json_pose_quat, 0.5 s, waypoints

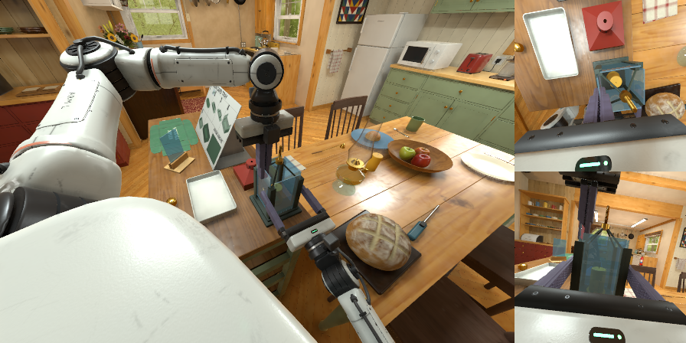R 439 259 110, 33 93 17, 94 -33 0, 112. L 402 304 174, 0 0 -100, 94 -34 0, 2. Base. Head 45 41. Camera 130 59 501, 53 53 -66, 70 -71 0
{"right": {"position": [0.439, 0.259, 0.110], "rotation": [0.442, -0.525, -0.372, -0.625], "gripper": 0.112}, "left": {"position": [0.402, 0.304, 0.174], "rotation": [0.001, 0.818, 0.575, -0.001], "gripper": 0.002}, "base": [0.000, 0.000, 0.000], "head": [0.780, 0.722]}

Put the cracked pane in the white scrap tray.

{"right": {"gripper": 0.105}, "left": {"position": [0.398, 0.308, 0.307], "rotation": [0.001, 0.818, 0.575, 0.000], "gripper": 0.000}, "head": [0.779, 0.721]}
